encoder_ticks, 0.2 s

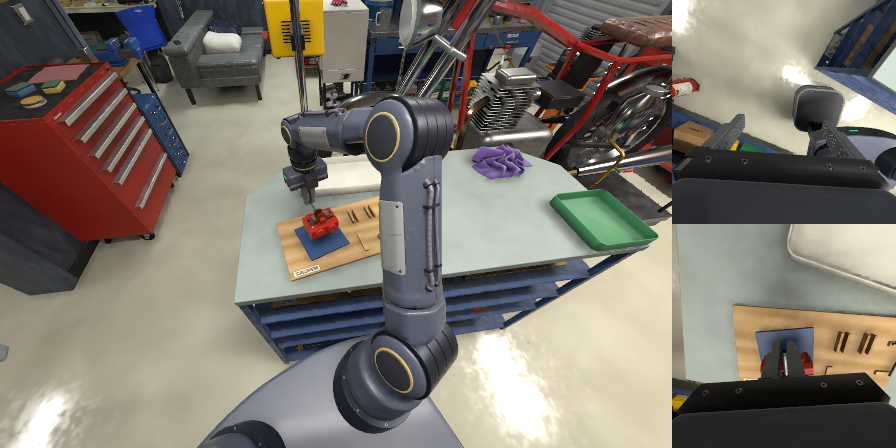R joints -8 35 -8 80 -17 67 9, 536 -233 123, -1 0 -100, -2 -100 0, 8. L joints 12 -5 -1 93 -20 88 -13, 335 380 286, 0 0 -100, 0 -100 0, 110. Torso joints 530. Base. Head -30 51. Camera 38 -38 658, 54 -32 -78, -50 -87 0
1958,2444,1953,2959,1856,2809,2148,8,2183,1988,2040,3102,1825,3053,1903,110,530,0,0,2048,1706,2628

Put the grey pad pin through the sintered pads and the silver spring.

1957,2435,1952,2976,1855,2802,2150,0,2183,1988,2040,3102,1825,3053,1903,110,530,0,0,2048,1706,2628
